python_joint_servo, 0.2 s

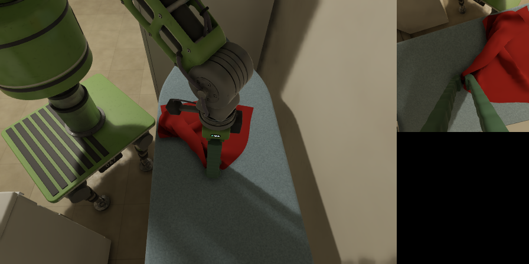R joints 84 70 56 0 54 -31, 152 -735 901, 0 0 -100, 80 60 0, 11. Torso joints 122. Camera -64 -894 1474, 39 38 -84, 69 -73 -1
arm.servo_j([1.461, 1.218, 0.981, 0.002, 0.937, -0.539])
arm.gripper.move(0.011)
torso.move(0.122)

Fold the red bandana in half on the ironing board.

arm.servo_j([1.456, 1.220, 0.982, -0.004, 0.942, -0.529])
arm.gripper.move(0.005)
